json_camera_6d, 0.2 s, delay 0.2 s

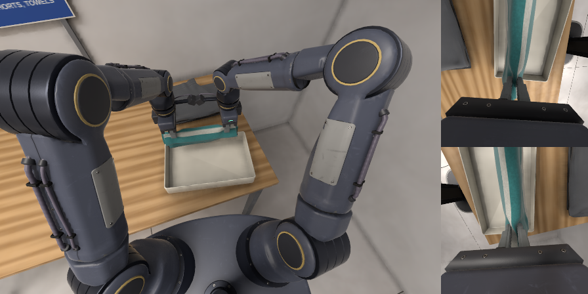R 22 -73 718, -1 52 85, -15 -84 52, 12. L -169 -50 704, 0 53 85, 14 84 -52, 10. Base. Head -8 58. Camera 778, 0 -53 -85
{"right": {"position": [0.022, -0.073, 0.718], "rotation": [-0.989, 0.125, -0.083, -0.150, -0.842, 0.518], "gripper": 0.012}, "left": {"position": [-0.169, -0.050, 0.704], "rotation": [0.989, -0.123, 0.076, 0.145, 0.841, -0.521], "gripper": 0.010}, "base": [0.000, 0.000, 0.000], "head": [-0.139, 1.012]}

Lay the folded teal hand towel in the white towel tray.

{"right": {"position": [0.026, -0.070, 0.743], "rotation": [-0.989, 0.125, -0.079, -0.148, -0.861, 0.487], "gripper": 0.008}, "left": {"position": [-0.164, -0.047, 0.729], "rotation": [0.990, -0.116, 0.075, 0.138, 0.862, -0.487], "gripper": 0.006}, "base": [0.000, 0.000, 0.000], "head": [-0.139, 1.011]}
